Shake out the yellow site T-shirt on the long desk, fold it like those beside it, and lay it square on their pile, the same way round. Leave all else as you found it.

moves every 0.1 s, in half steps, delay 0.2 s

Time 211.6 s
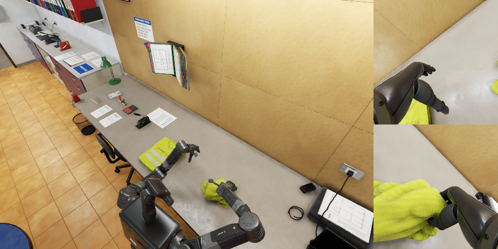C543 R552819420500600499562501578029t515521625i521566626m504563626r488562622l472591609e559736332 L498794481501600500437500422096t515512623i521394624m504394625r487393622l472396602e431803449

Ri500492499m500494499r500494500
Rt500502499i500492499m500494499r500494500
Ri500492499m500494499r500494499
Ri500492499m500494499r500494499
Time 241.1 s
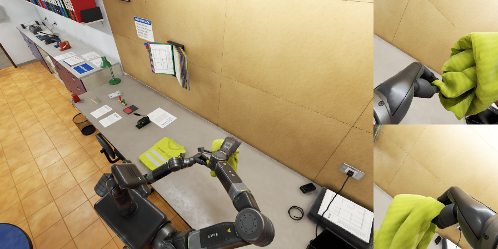C543 R547704423530584544546446571010t516526625i522552626m502550627r487548622l472587610e544664308 L522749433590524463462500407000t513458624i522450626m503450626r488453622l473451609e404782417

R505560495491500504500 L453392547499494496500
R505560493491500504500 L455390547499494494500
R503560493491500506500 L457392546499496494500e502448557
R503560495493500506500 L457398548499496494500
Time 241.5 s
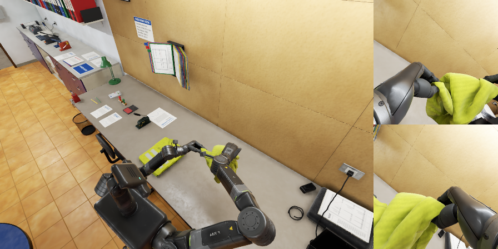C543 R549716422527588540548452573010t516526625i522552626m502550627r487548622l472587610e546668310 L513728443592521466466501406000t513458624i522450626m503450626r488453622l473451609e404775427

R503550495495500503500 L462414543499496496500
R501538494495500503500 L470432531
R499518494 L483460516500498498500
hold
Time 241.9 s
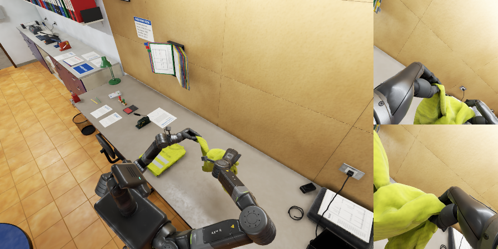C543 R550728421524591535550457576010t516526625i522552626m502550627r487548622l472587610e548672312 L506710452593518469468501405000t513458624i522450626m503450626r488453622l473451609e404765437

hold
hold
L498498498
hold
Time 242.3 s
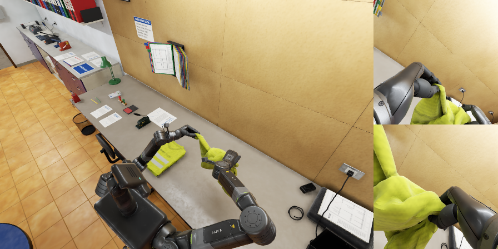C543 R550729420523591534550459576010t516526625i522552626m502550627r487548622l472587610e549672312 L505707453594517469469501405000t513458624i522450626m503450626r488453622l473451609e405762440

hold
R500498500
hold
hold
hold
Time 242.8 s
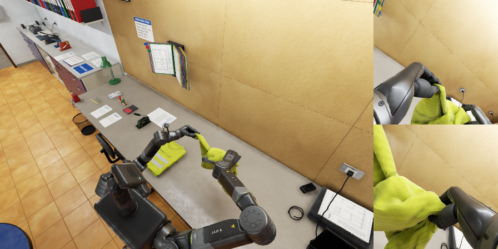C543 R550729421523591534550459576010t516526625i522552626m502550627r487548622l472587610e549672312 L505707453594517469469501405000t513458624i522450626m503450626r488453622l473451609e405762440

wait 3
Rt504543481
Rt502532489i498486494m502497497r499507502l500503499
Rt499499502i500519503m499526503r497528505l500508497
Rt499472501i500546500m500550500r498550501l499513495
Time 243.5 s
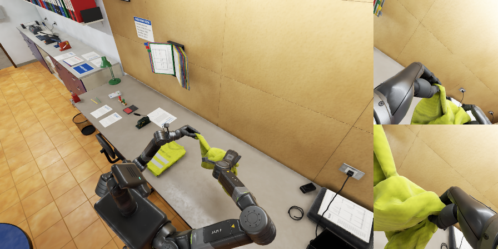C543 R550730421523591534550459576010t517526625i522552626m502550627r487548622l472587610e549673312 L505707453594517469469501405000t513458624i522450626m503450626r488453622l473451609e405762440

Rt499460498i499550496m502551497r500548498l500512495
Rt499459494i498540493r499531495
Rt499481495i498519494m502513496r502514496l501507496
Rt500496499i499509497m500502499
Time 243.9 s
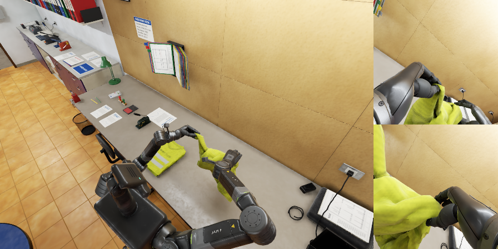C543 R550730421523591534550459576073t516504627i522592628m502594629r485593625l471598606e549673312 L505707453594517469469501405000t513458624i522450626m503450626r488453622l473451609e405762440

hold
hold
Ri500501500
Ri500499500
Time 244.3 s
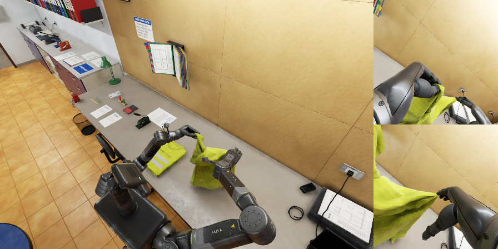C543 R550730421523591534550459576096t515487623i521610623m504606625r487607622l473602603e549672312 L505707453594517469469501405000t513458624i522450626m503450626r488453622l473451609e405762440

Ri500498501
Ri500498501
hold
hold
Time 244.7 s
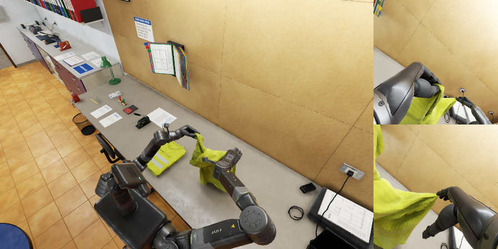C543 R550730421523591534550459576096t516488623i520607624m504606625r487607622l473603603e549672312 L505707453594517469469501405000t513458624i522450626m503450626r488453622l473451609e405762440

Ri501500500
hold
hold
hold
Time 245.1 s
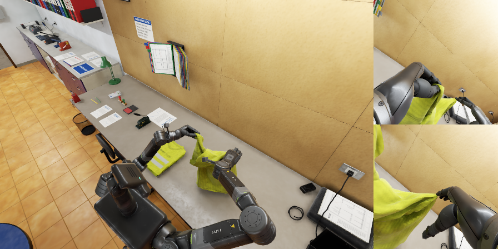C543 R550730421523591534550459576096t516488623i521607624m504606625r487607622l473603603e549672312 L505707453594517469469501405000t513458624i522450626m503450626r488453622l473451609e405762440

R506492482499500506500 L497474497500500498500
R519486465501500514500 L499446494499498496500
R535478443501500522500 L500414492499498494500
R544478431500500529500 L504400489496496493500
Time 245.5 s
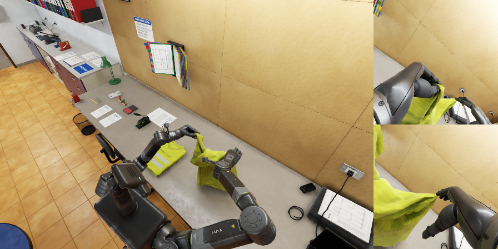C543 R550729420522592534551460576096t516488623i522606624m504606625r487607622l473603603e549672311 L505706453594517469469501405000t513458624i522450626m503450626r488453622l473451609e405762440

R548478428501500531500i499500500e503528411 L506390489496496491500
R545482435503500532500 L506388490498496490500
R538490442507500533500 L507390494498496490500e547424518
R534498449513502532500 L507392494498494490500e544424515
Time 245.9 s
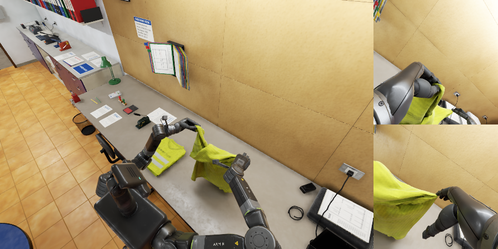C543 R558726408505594534557469576096t516488623i521606624m504606625r487607621l473603603e549676295 L506687452595512471471500404000t513458624i522450626m503450626r488453622l473451609e415751444

R530504448518504533500 L509396494497494488500
R526508449519504533500 L510400490497494488500e533424509
R527512447519506533500 L511400485497494488500e521416512
R526516449519506533500 L509400484498494490500e509408514
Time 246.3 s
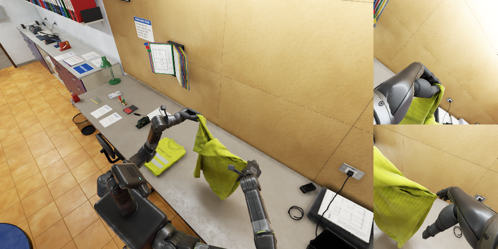C543 R564725398485590542564476573096t516488623i521606624m504606625r487607621l473603603e550686281 L508666451596505474474501403000t513458624i522450626m503450626r488453622l473451609e424737447

R524520452519506533500 L509400486498494490500e512406508
R522522458519504533500 L512400487497494488500e505406505
R520530461519504533500 L515402486497494488500e504408499
R519536465521504532500 L515404486497494488500e497408497
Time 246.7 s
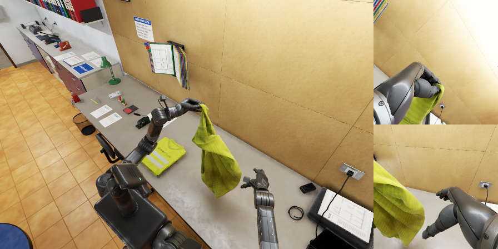C543 R569728388468578554571482568096t516488623i521606624m504606625r487607621l473603603e549699269 L511647448597498478478501403000t512458624i522450626m503450626r488453622l473451609e427719449

R519542467522504534500 L515406484498494490500e496404491
R516548470520504535500 L515410486498494490500e498410484
R514548472519504533500 L515406482497494488500e499410478
R509552477519506531500 L514410480497496488500e510416469
